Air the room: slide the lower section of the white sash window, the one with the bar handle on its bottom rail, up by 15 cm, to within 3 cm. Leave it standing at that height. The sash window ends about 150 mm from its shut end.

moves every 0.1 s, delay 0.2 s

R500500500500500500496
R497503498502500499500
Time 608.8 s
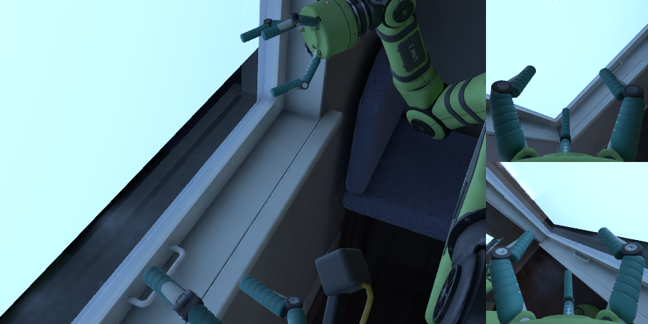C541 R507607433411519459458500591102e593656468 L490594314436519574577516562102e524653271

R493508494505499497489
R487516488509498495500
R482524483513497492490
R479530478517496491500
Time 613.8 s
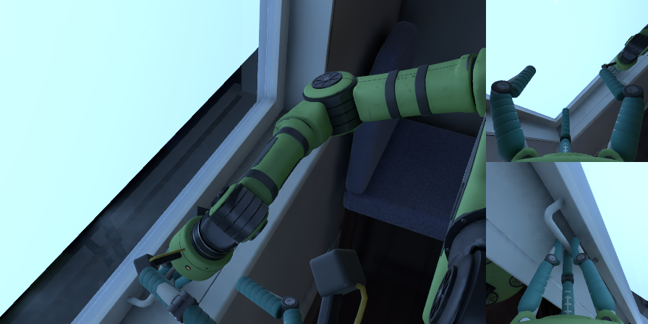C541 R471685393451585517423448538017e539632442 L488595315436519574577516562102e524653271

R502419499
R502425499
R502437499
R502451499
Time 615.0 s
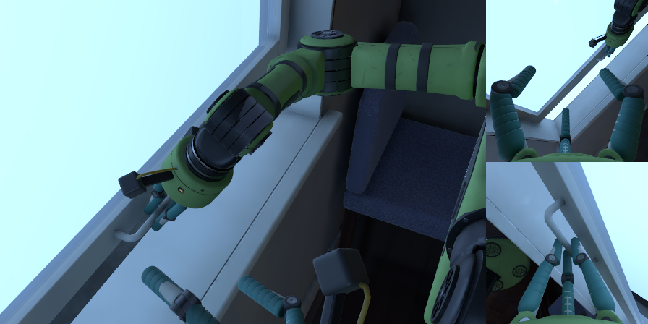C541 R471649393450585517424447538017e534616443 L489594314436519574577516562102e524653271

hold
hold
R500503500
R503498499
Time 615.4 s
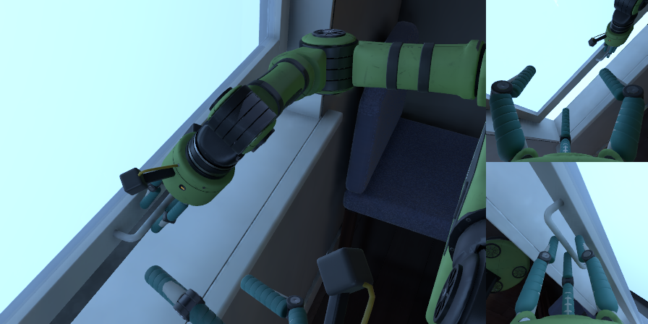C541 R472648393449584517424446538032e534615443 L490594314436519574577516562102e524653271

R508491497e499488502
R515480495e498478502
R522470492e498467503
R530463489e499455504 Le501500501
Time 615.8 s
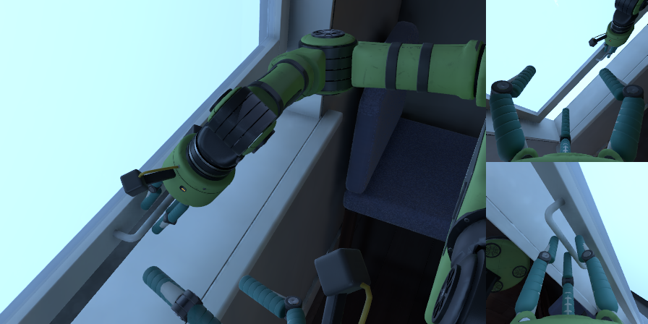C541 R473647393449584517424447537032e534613443 L490594314436519574577516562102e524653271

R536460486500500500540e501445502
R538464484500500499540e503441499
R537469484500500499540e505445496
R531478486500500498540e506454495
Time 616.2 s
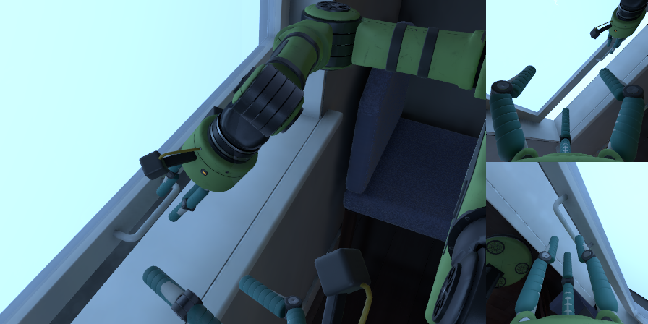C541 R482635389448584517425446537036e534598444 L490594314436519574577516562102e525653271

R524485489500500499534e505468495
R514492493
hold
hold
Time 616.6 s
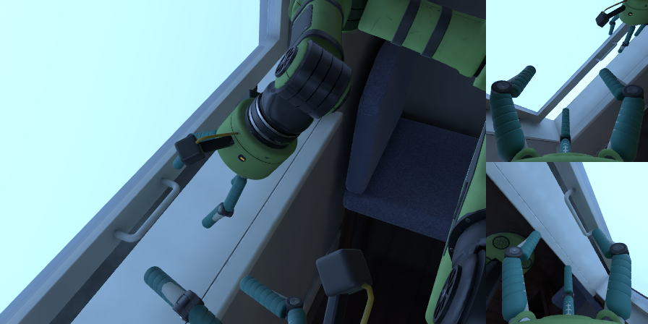C541 R491628385449584517424447537102e536585443 L490594314436519574577516562102e524653271

hold
R500500500
hold
hold
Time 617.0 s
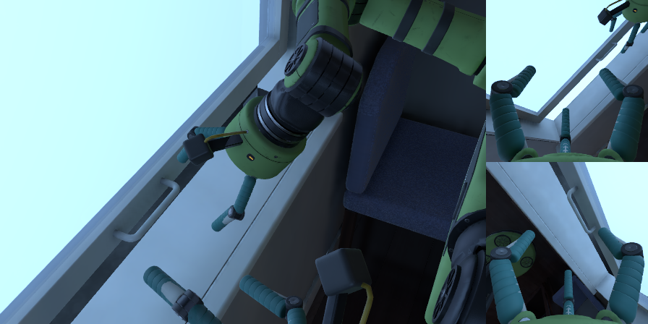C541 R492628384449584517424447537102e536585443 L490594314436519574577516562102e524653271

hold
hold
hold
hold
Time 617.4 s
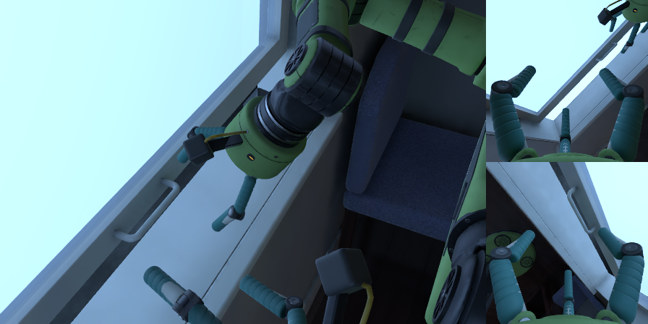C541 R492628384449584517424447537102e536585443 L490594314436519574577516562102e524653271

hold
hold
hold
hold
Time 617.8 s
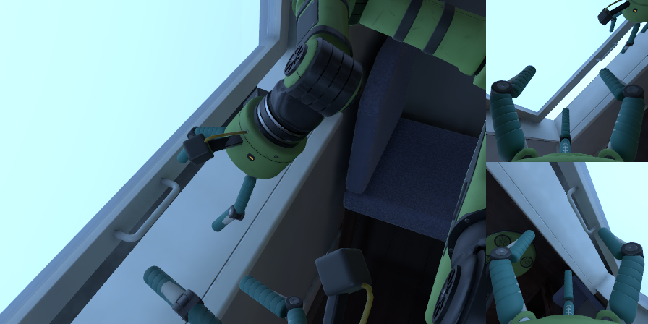C541 R492628384449584517424447537102e536585443 L490594314436519574577516562102e524653271

done
